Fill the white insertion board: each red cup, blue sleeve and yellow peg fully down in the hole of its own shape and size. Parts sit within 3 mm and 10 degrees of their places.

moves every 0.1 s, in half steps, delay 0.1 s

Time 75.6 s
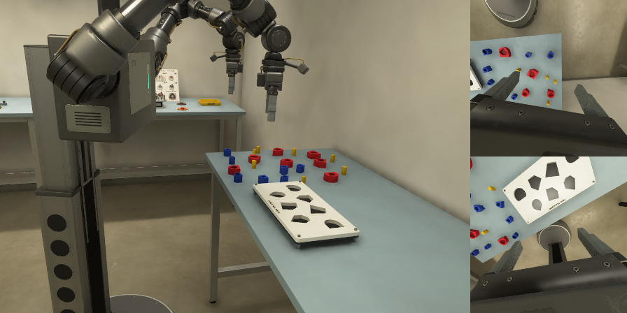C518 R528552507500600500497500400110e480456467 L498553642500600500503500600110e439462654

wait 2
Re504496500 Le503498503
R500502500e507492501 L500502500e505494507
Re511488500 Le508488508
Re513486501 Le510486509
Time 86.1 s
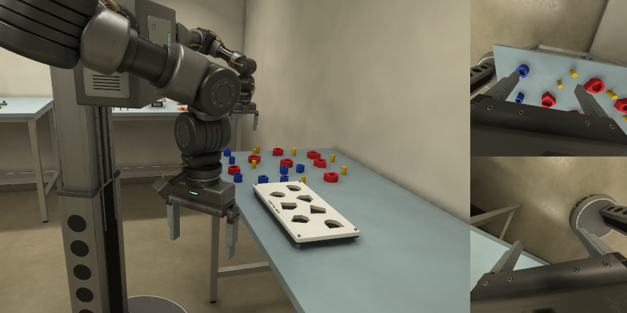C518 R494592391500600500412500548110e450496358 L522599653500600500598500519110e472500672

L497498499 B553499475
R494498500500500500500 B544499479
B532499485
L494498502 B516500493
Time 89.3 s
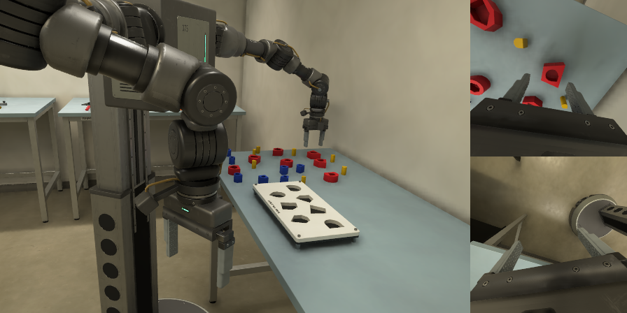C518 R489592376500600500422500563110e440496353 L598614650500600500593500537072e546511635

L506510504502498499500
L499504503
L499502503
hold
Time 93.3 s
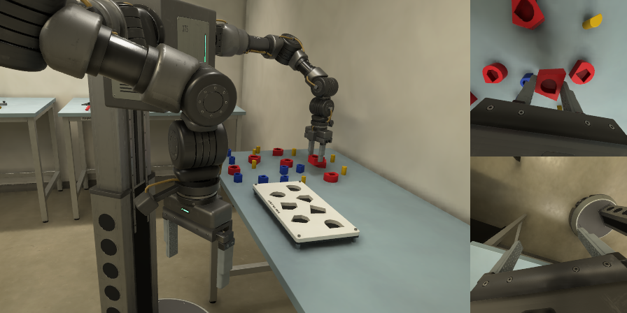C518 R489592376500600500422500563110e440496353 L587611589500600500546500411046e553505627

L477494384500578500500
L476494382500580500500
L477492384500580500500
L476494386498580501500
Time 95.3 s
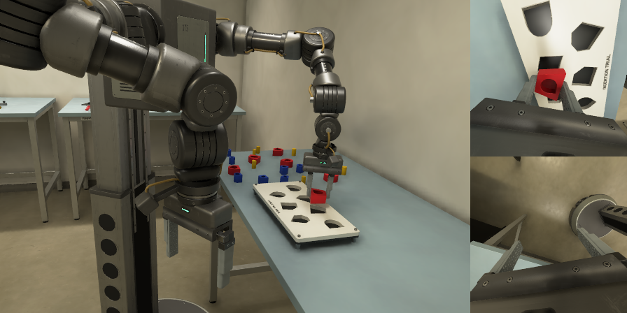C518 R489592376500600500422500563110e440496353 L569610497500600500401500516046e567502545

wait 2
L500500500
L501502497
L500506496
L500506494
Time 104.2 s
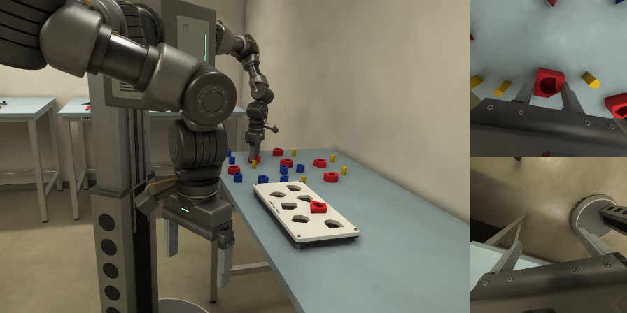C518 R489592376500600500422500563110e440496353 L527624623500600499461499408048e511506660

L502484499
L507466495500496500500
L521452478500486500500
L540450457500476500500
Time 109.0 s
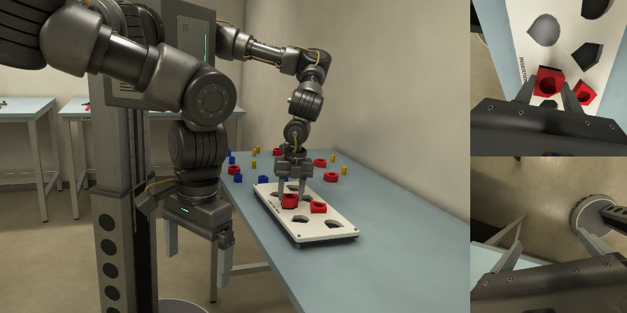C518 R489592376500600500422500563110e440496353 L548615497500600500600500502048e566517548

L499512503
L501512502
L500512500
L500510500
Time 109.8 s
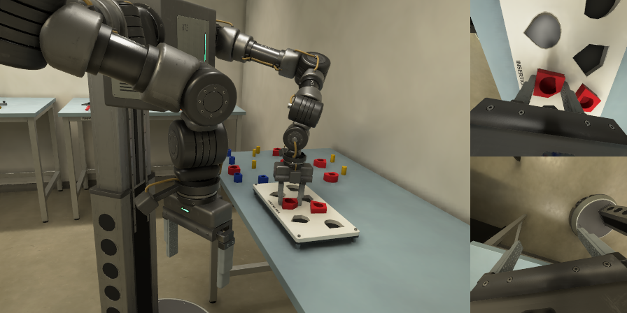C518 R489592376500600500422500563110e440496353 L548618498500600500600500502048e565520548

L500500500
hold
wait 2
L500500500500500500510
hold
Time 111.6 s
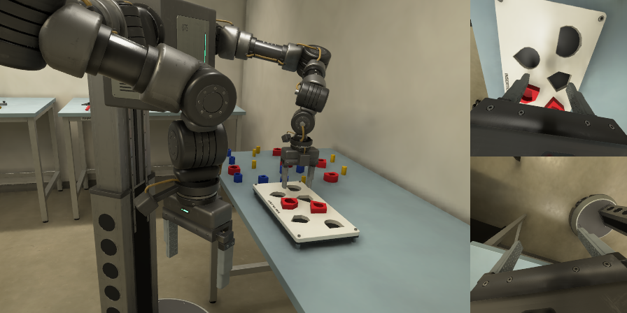C518 R489592376500600500422500563110e440496353 L558610520500600501597499526073e570513575

L548502608500466500500e491492612
L550502609500464500500
L550502609500464500500
L548502610500466500500
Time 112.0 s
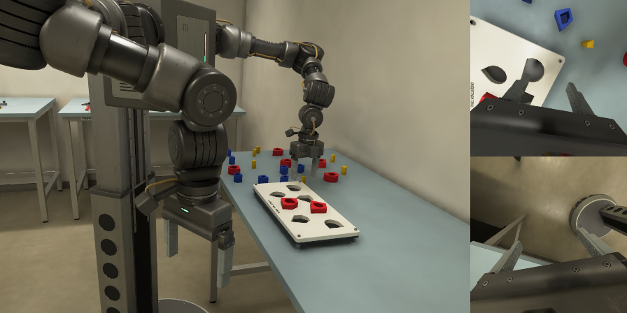C518 R489592376500600500422500563110e440496353 L568611543500600501587500549073e566512598

L549502612500466500500
L548502610500466500500e469490580
L548502610500466500500e470486569
L548502610500464500500
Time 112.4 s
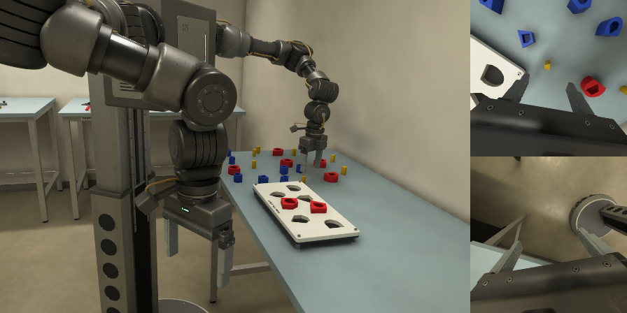C518 R489592377500600500422500563110e440496353 L578612566500600500572500569073e560509616

L549502612500464500500
L549502612502466499500
L548504610502466499500
L549502607500466500500
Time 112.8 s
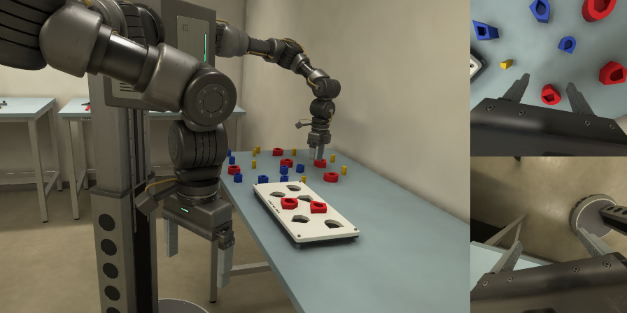C518 R489592376500600500422500563110e440496353 L588612589499600501552500585073e553509626

L548502604500466500500e486494519
L545504596502468499500
L538506584501474497500
L531508567499480498500
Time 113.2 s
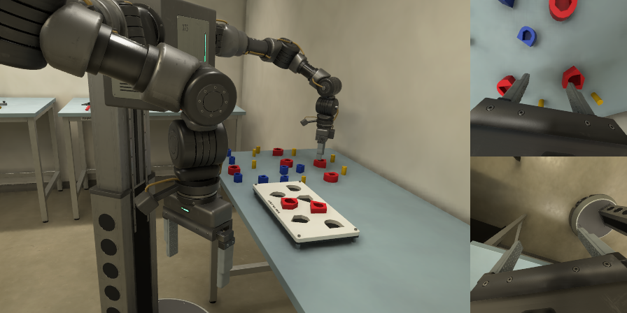C518 R489592376500600500422500563110e440496353 L598613610499600500531500595073e551509629

L522512552500484500500
L513514531502490499500
L507514517502494499500
hold
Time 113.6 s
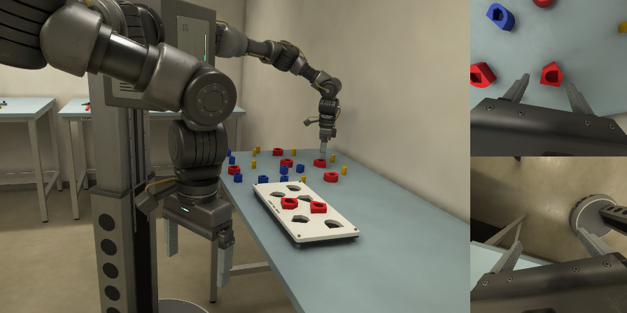C518 R489592377500600500422500563110e440496353 L602615620499600500521500598073e552512628

L502502499
L502500499
hold
hold
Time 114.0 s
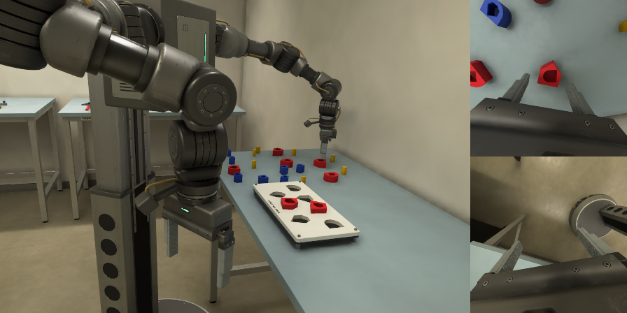C518 R489592376500600500422500563110e440496353 L602616620499600500520500598073e552512627

hold
L496508502500500500488
L495518504
L495530504500502500500
L498536501
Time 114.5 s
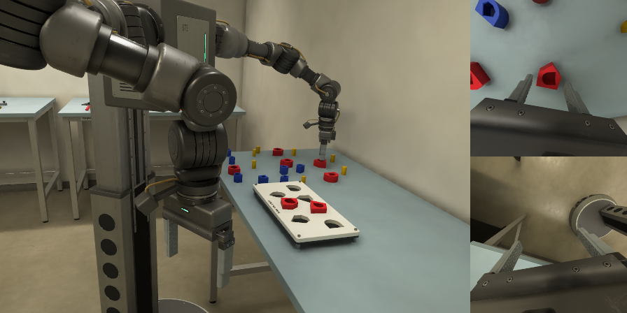C518 R489592376500600500422500563110e440496353 L602620621499600500521500598061e552515627

L500532500
L500520500
L500510500
hold
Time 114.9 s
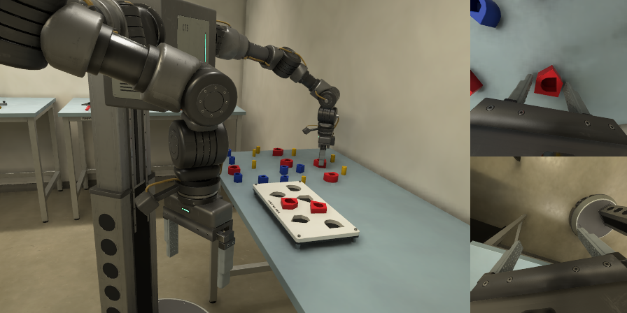C518 R489592376500600500422500563110e440496353 L602625621499600500521500598061e553518625

hold
L500498500500500500483
hold
hold
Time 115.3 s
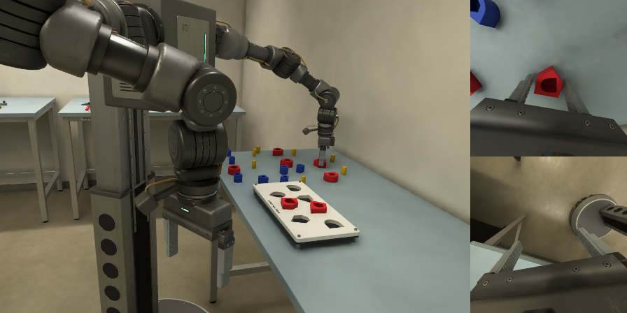C518 R489592376500600500422500563110e440496353 L602625621499600500521500598053e553518625

hold
hold
L498500501500500500496
hold
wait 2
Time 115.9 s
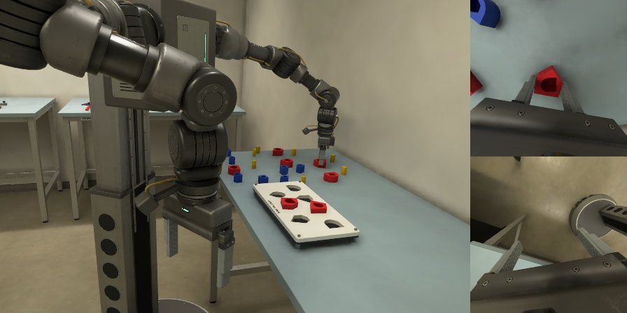C518 R489592376500600500422500563110e440496353 L602625621499600500521500598047e552518625

L499484498
L496468491500504500500
L488456466500518500500
L475454437500532500500e498462516
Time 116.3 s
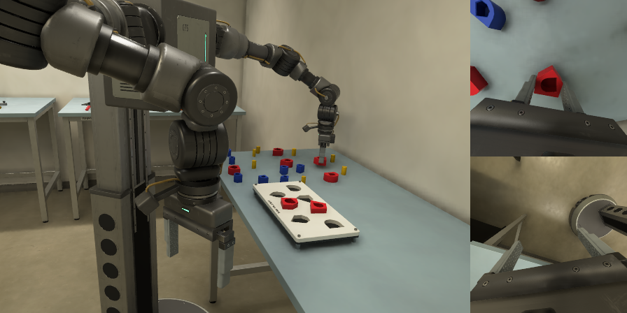C518 R489592377500600500422500563110e440496353 L601619618499600500526500597047e551514628

L465464406500546500500e505462502
L459478392500554500500e510478492
L457488382500558500500e517490478
L456492380499560503500e526494463
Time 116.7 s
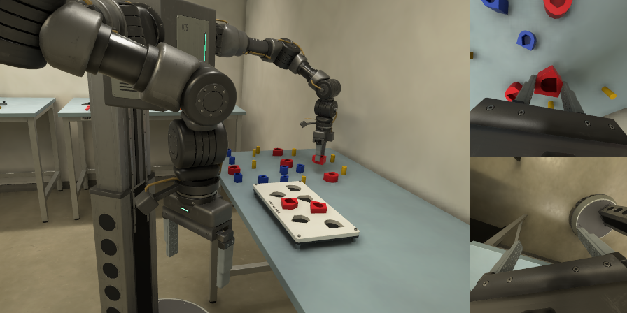C518 R489592376500600500422500563110e440496353 L593614596500600501559499581047e553509627

L457490382499560503500e529494455
L454490380500560500500e533496445
L456490380500558500500e536496435
L456490380500558500500e536500426
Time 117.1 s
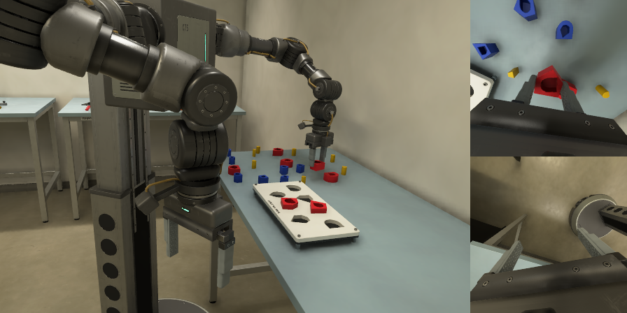C518 R489592377500600500422500563110e440496353 L584612571501600501588499548047e560508615

L455490382501558502500e535502418
L454490380498560501500e534498410
L454490380498560501500
L455490382500560500500
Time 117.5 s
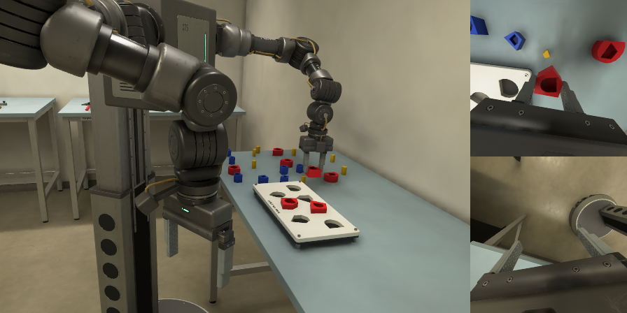C518 R489592376500600500422500563110e440496353 L575610550500600500599500512047e565508602

L456490384500558500500
L456490384500556500500e515494385
L459492393500552500500
L466492404500548500500
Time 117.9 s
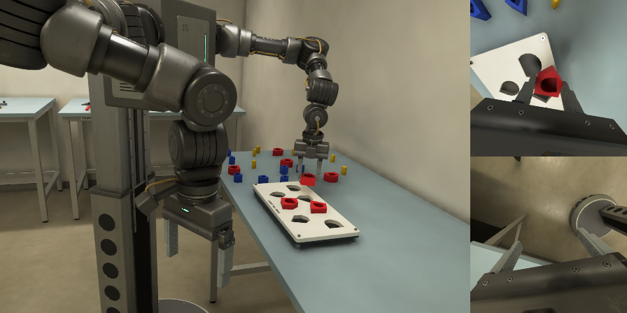C518 R489592376500600500422500563110e440496353 L565608523501600501594499467047e570507574

L469500420498540501500
L476506438498532501500
L484510461500520500500
L493512479500510500500
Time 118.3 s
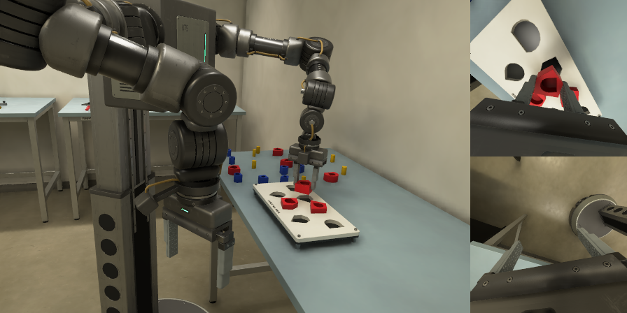C518 R489592376500600500422500563110e440496353 L560609509500600500584500445047e569508560

L497510493500504500500
hold
L500500500
hold
hold
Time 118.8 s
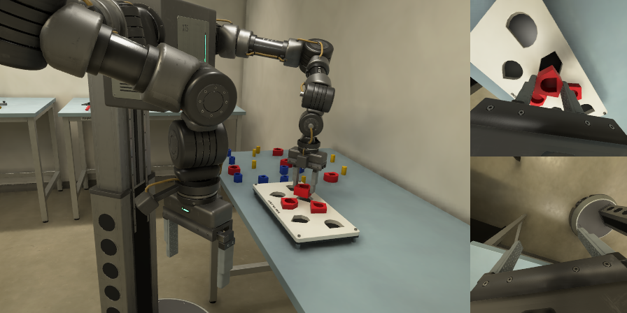C518 R489592376500600500422500563110e440496353 L560610508500600500583500444047e569509559

L501500502
L502502504
L503506507
L506506508500502500500
L506506508
L505506507
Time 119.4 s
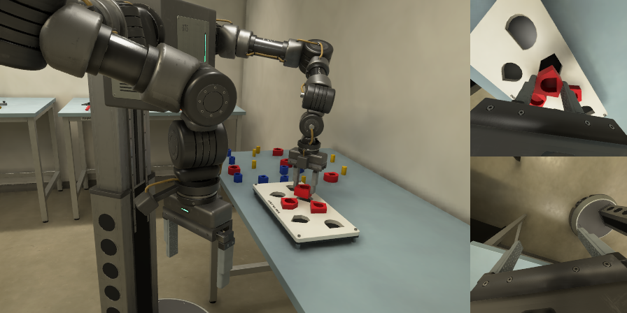C518 R489592376500600500422500563110e440496353 L561611509500600500582500443047e569510560

L503508507
L504506509
L506506508
L506506508
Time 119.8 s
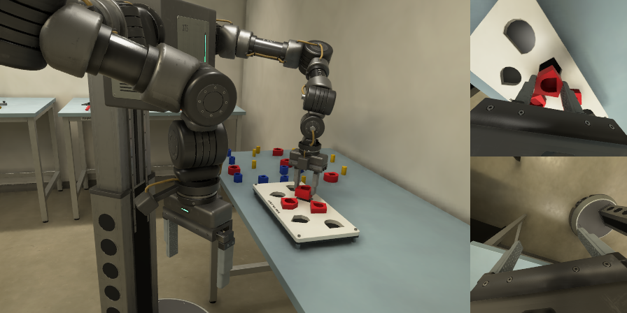C518 R489592376500600500422500563110e440496353 L562613511500600501582500443047e569511561

L506506508
L505506507
L502508506
L502510506
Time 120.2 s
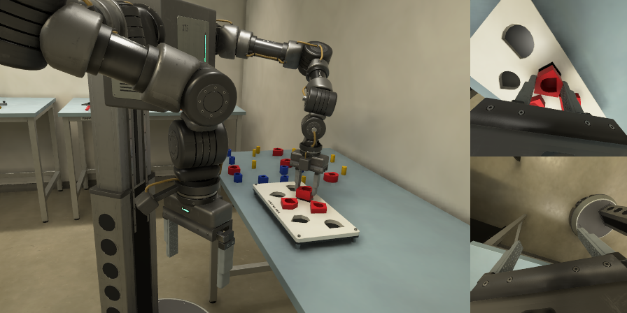C518 R489592376500600500422500563110e440496353 L563614512500600500582500443047e569512563

L502510504
L501510502
L500510500e499502498
L500510500e499502492
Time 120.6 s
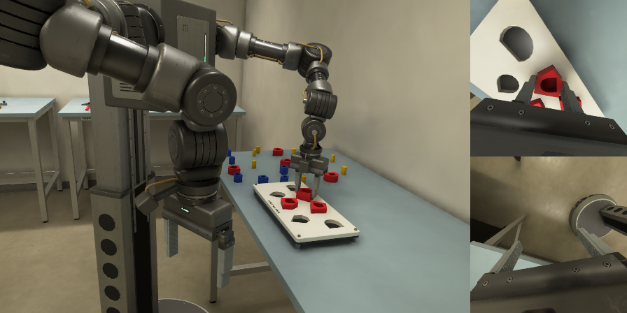C518 R489592376500600500422500563110e440496353 L563616513500600501582500443047e569513563

L500510500
L500510500
L500506500
hold
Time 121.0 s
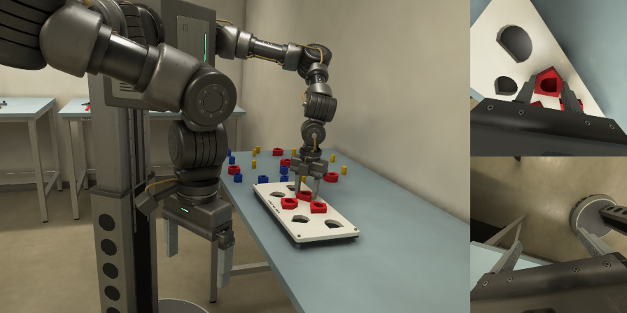C518 R489592376500600500422500563110e440496353 L563618513500600500582500443047e569514562

hold
L500502500500500500510
hold
hold
hold
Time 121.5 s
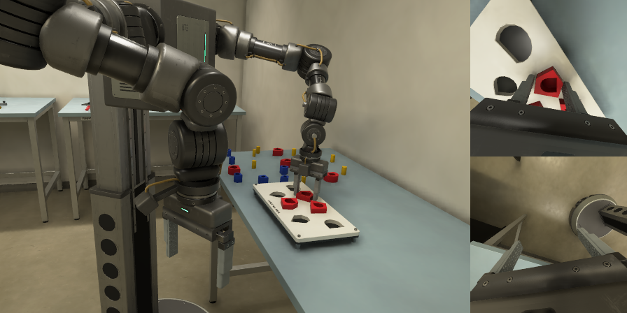C518 R489592376500600500422500563110e440496353 L563619513500600501582500443057e569514562

L500492500
L498478501
L500466511500502500500
L499462529500504500500
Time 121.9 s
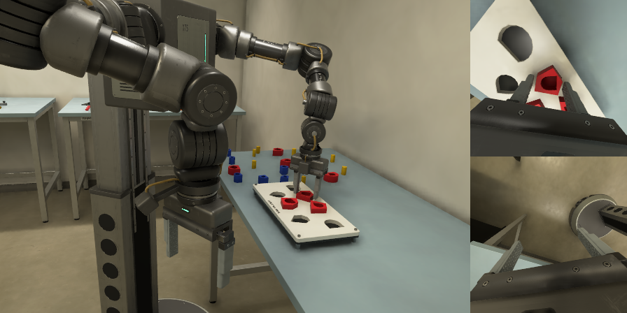C518 R489592376500600500422500563110e440496353 L563615513501600501582500443057e569511563

L501470558500506500515
L502482592500510500500
L501494617500514500500e499482611
L501500626498514501500e491482617
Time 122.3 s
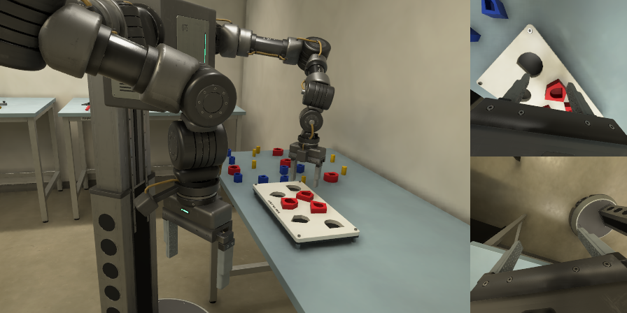C518 R489592376500600500422500563110e440496353 L563611530501600500578499437072e570507580

L501502626498514501500
L500502624500516500500
L500504624500516500500e459506626
L501504626500514500500e449508626
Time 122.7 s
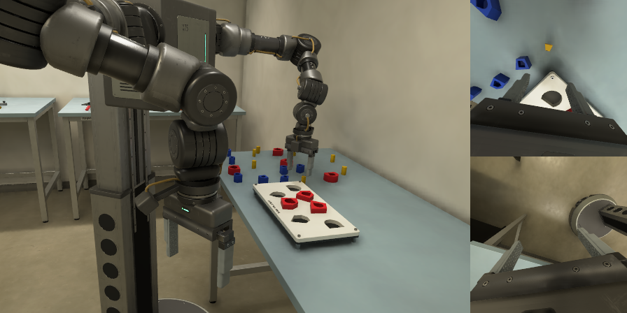C518 R489592376500600500422500563110e440496353 L563611556501600499570499429072e564505606

L501504627500514500500
L501502627500514500500
L499504626502516499500e427502609
L500504624502516499500e422506598
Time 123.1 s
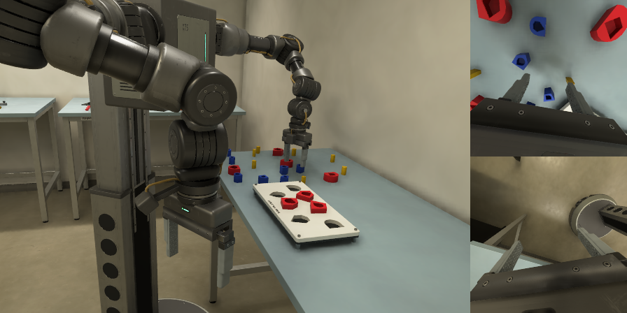C518 R489592377500600500422500563110e440496353 L564612583501600499563499422072e551505630

L500504624500514500500e423498585
L503502616500512500500e428492571
L501506601500512500500e440496553
L501510584500510500500
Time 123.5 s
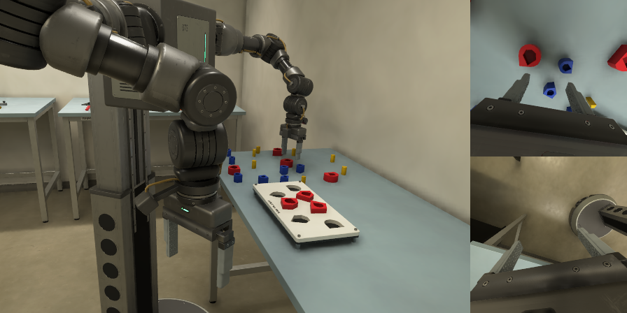C518 R489592377500600500422500563110e440496353 L564613607501600499555499416072e535505646

L500514561502508499500
L501516539
L501514519500502500500e490510506
hold
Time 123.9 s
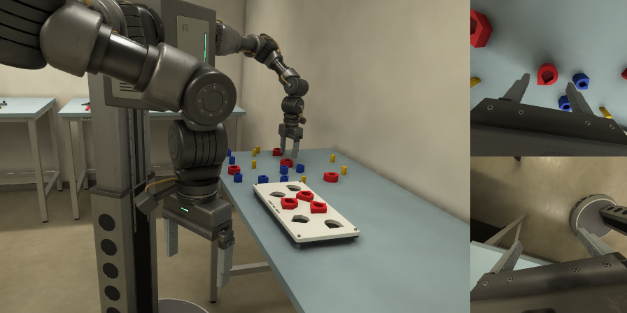C518 R489592376500600500422500563110e440496353 L564616616501600499551499414072e531506649

hold
hold
hold
L500510500500500500488
L500520500
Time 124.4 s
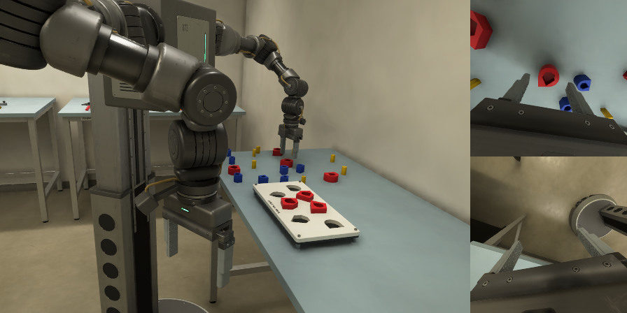C518 R489592376500600500422500563110e440496353 L564617616501600499551499414072e531506649

L500532500
L500536500
L500530500
L500520500
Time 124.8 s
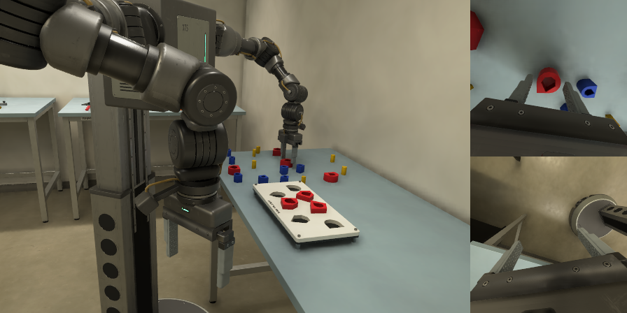C518 R489592376500600500422500563110e440496353 L564623616501600499551499414060e533509647

L500510500
hold
hold
L500500500502500499482
hold
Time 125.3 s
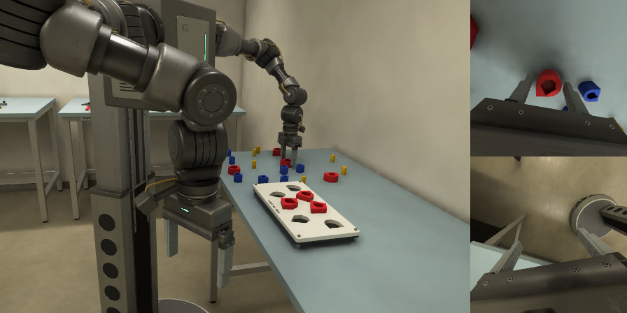C518 R489592376500600500422500563110e440496353 L564625616501600499551499414060e534510647

L499500498500500500500
hold
hold
L498498501500500500496
hold
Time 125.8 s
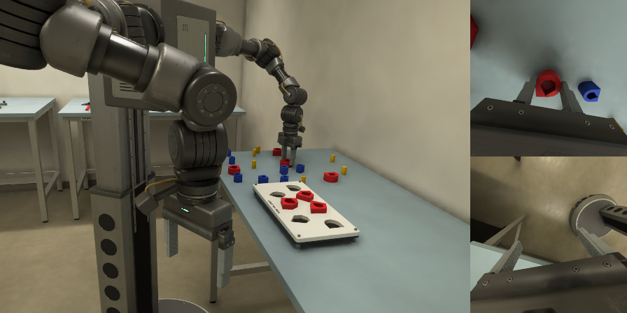C518 R489592376500600500422500563110e440496353 L564625616501600500551499414045e534510647

L500500500
hold
L500498500
L499482498
L499466492
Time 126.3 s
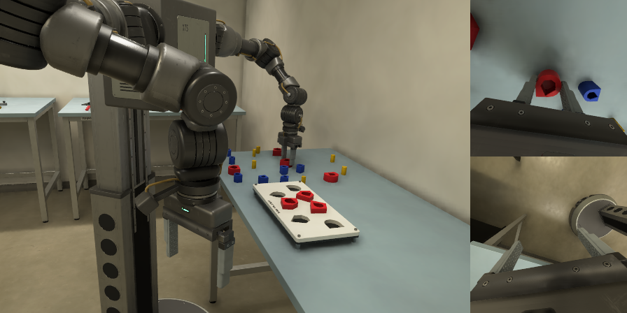C518 R489592376500600500422500563110e440496353 L564624616501600500551499414045e533510647

L492450471500498500500
L486444445500494500500
L479454413500492500500
L474472392501490502500
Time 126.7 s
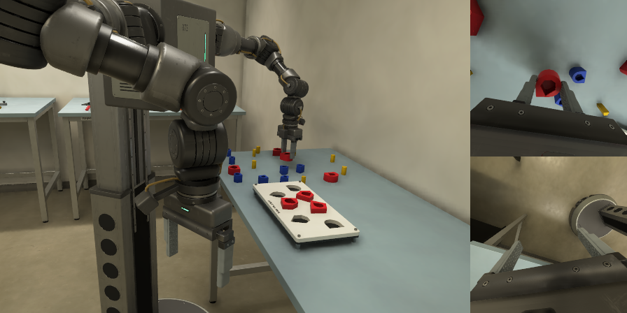C518 R489592377500600500422500563110e440496353 L561613605502600500554499416045e534507647

L471486380501490502500e569506438
L469492379501490502500e577508424
L469494379498490501500e575512414
L469492379498488501500
